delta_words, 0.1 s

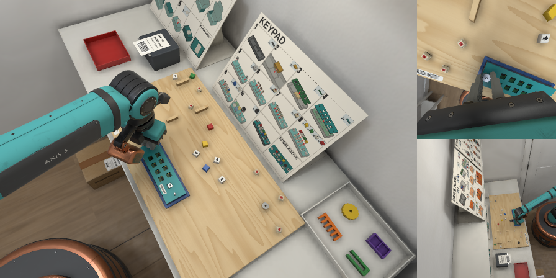R -131 658 340, 0 100 0, 91 0 -41, 18. Camera 721, 6 87 48, 100 -7 0

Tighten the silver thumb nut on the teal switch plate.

R right 1 tipaway 0 close 18
